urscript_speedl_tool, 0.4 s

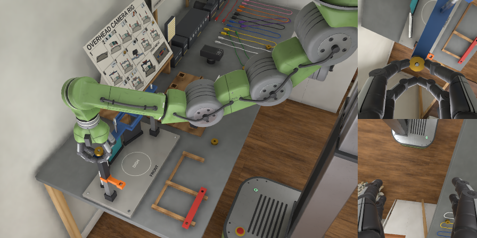R 566 941 1192, 0 100 0, -96 0 26, 126, tips 18 -74 147, 18 74 147, -18 74 147, -18 -74 147. L -235 853 641, 0 100 0, 100 0 -3, 22, tips 18 18 146, 18 -20 147, -18 -6 142, -18 6 142. Base. Camera 1133, 0 73 68, 100 0 0

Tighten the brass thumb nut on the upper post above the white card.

speedl(in_tool([0.000, 0.000, 0.000, 0.00, 0.00, 0.00]), a=5) # right
rq_move(0) # right
set_thumb([0.000, 0.000, 0.000]) # right
set_index([0.000, 0.000, 0.000]) # right
set_middle([0.000, 0.000, 0.000]) # right
set_ring([0.000, 0.000, 0.000]) # right
speedl(in_tool([0.018, -0.035, -0.001, 0.00, 0.00, 2.20]), a=5) # left
rq_move(239) # left
set_thumb([0.000, 0.000, 0.000]) # left
set_index([0.000, 0.000, 0.000]) # left
set_middle([0.000, 0.000, 0.000]) # left
set_ring([0.000, 0.000, 0.000]) # left
set_base([0.000, 0.000, 0.000])
